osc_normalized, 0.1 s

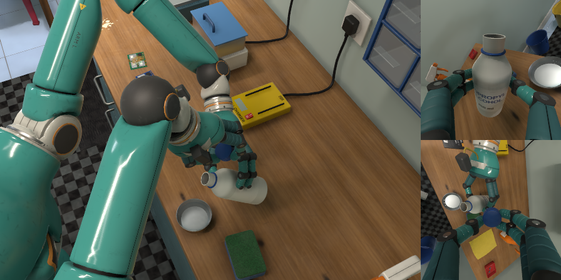R 433 261 286, 31 38 -87, 74 49 47, 19, tips 0 -18 144, 12 21 146, -12 15 146. L 446 287 144, 44 -79 -43, -69 1 -73, 51, tips 0 35 145, 12 -33 146, -12 -33 146. Camera 542 -120 891, -19 54 -82, 94 33 0

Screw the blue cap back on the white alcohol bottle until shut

[0.025, 0.031, -0.069, 0.000, 0.000, 0.000, 0.93, 0.000, 0.000, 0.000, 0.000, 0.000, 0.000, 0.000, 0.000, 0.000, 0.046, 0.051, -0.001, -0.072, 0.080, 0.115, 0.44, 0.000, 0.000, 0.000, 0.000, 0.000, 0.000, 0.000, 0.000, 0.000]
